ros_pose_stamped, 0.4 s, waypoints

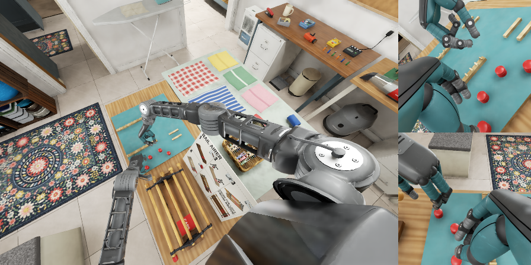R 586 -67 1000, -51 4 -86, 50 82 -26, 5, tips 15 37 124, 23 57 125, 6 57 125, -10 40 66. L 532 52 972, 5 3 -100, -83 56 -3, 42, tips 15 -18 124, 24 -75 125, 6 -76 125, -10 -40 66. Base. Camera 201 -45 1733, 28 -31 -91, -74 -67 0
right_pose: {position: {x: 0.5864, y: -0.0671, z: 1.0004}, orientation: {x: -0.290, y: -0.919, z: 0.060, w: 0.261}}
right_gripper: {position: 0.0052}
right_thumb: {thumb_x: 0.0148, thumb_y: 0.0367, thumb_z: 0.1242}
right_index: {index_x: 0.0234, index_y: 0.0570, index_z: 0.1252}
right_middle: {middle_x: 0.0064, middle_y: 0.0570, middle_z: 0.1254}
right_ring: {ring_x: -0.0099, ring_y: 0.0400, ring_z: 0.0662}
left_pose: {position: {x: 0.5324, y: 0.0518, z: 0.9722}, orientation: {x: -0.468, y: 0.883, z: 0.001, w: 0.029}}
left_gripper: {position: 0.0420}
left_thumb: {thumb_x: 0.0149, thumb_y: -0.0184, thumb_z: 0.1244}
left_index: {index_x: 0.0236, index_y: -0.0751, index_z: 0.1254}
left_middle: {middle_x: 0.0061, middle_y: -0.0757, middle_z: 0.1253}
left_ring: {ring_x: -0.0101, ring_y: -0.0402, ring_z: 0.0664}
base: {forward: 0.0000, left: 0.0000, turn_left: 0.000}

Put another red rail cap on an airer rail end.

right_pose: {position: {x: 0.5859, y: -0.0668, z: 1.0004}, orientation: {x: -0.290, y: -0.919, z: 0.060, w: 0.261}}
right_gripper: {position: 0.0053}
right_thumb: {thumb_x: 0.0149, thumb_y: 0.0368, thumb_z: 0.1243}
right_middle: {middle_x: 0.0063, middle_y: 0.0570, middle_z: 0.1249}
right_ring: {ring_x: -0.0099, ring_y: 0.0399, ring_z: 0.0667}
left_pose: {position: {x: 0.5472, y: 0.0629, z: 0.9644}, orientation: {x: -0.487, y: 0.873, z: -0.002, w: 0.000}}
left_gripper: {position: 0.0417}
left_thumb: {thumb_x: 0.0151, thumb_y: -0.0185, thumb_z: 0.1244}
left_index: {index_x: 0.0235, index_y: -0.0746, index_z: 0.1257}
left_middle: {middle_x: 0.0060, middle_y: -0.0758, middle_z: 0.1253}
